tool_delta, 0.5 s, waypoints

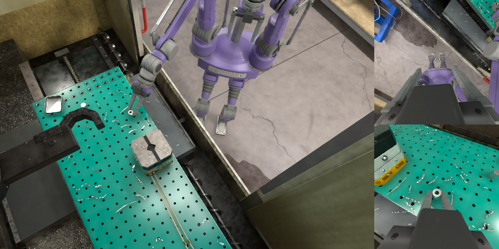R -195 1062 568, -40 71 -58, -82 0 57, 23. L 242 721 717, 0 100 0, -97 0 23, 80. Camera 1096, 5 90 43, 100 -6 0

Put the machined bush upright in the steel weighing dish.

R545565504500500500477 L500500500
